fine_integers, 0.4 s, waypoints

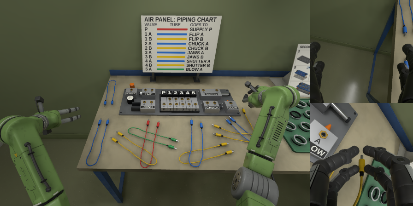R 659 -478 123, 72 -23 -66, 39 -65 65, 5, tips 18 -10 146, 18 10 146, -18 12 147, -18 -12 147. L 540 419 121, 75 15 -64, 20 -98 0, 126, tips 18 74 147, 18 -74 147, -18 -74 147, -18 74 147. Base. Head 0 46. Camera 114 0 638, 70 0 -72, 0 -100 0
65880,-47766,12318,22971,8910,8736,478,1843,-1048,14645,1842,1030,14628,-1842,1168,14685,-1842,-1153,14672,54000,41928,12086,-27580,-2740,-12828,12610,1842,7395,14660,1842,-7400,14658,-1842,-7400,14658,-1842,7397,14659,0,0,0,5,7976

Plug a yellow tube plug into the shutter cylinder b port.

67134,-46140,12488,21731,12098,7050,478,1843,-1064,14650,1842,1060,14641,-1842,264,14383,-1842,-289,14306,53999,41925,12082,-27584,-2741,-12825,12610,1842,7401,14657,1842,-7406,14654,-1842,-7406,14654,-1842,7408,14653,3,16,1,2,7977
